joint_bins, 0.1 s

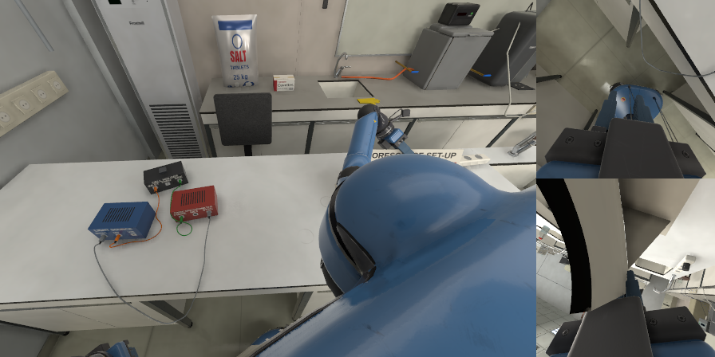R joints 64 57 50 -58 -100 -141, 186 -874 307, -75 -35 -56, 64 -58 -50, 7. L joints -3 -15 139 0 -111 3, 350 197 117, 22 -1 -98, 0 -100 1, 31. Torso joints 782. Base. Head -42 46. Camera 86 -60 809, 52 -46 -72, -67 -74 0

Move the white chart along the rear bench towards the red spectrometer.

128 129 126 128 129 129 1 127 128 129 127 128 129 84 128 135 136 128 128 128
